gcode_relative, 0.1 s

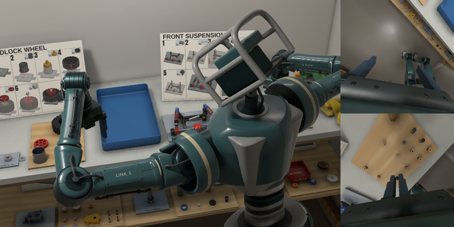R 303 -457 91, 0 0 -100, -94 -33 0, 9. L 339 372 308, 0 0 -100, 0 -100 0, 110. Base. Camera -733 849 1213, 65 -49 -58, -61 -79 -3

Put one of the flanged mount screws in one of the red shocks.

T1 G91 G1 X12.0 Y23.3 Z3.2 A0.0 B0.0 C0.0 S0.0
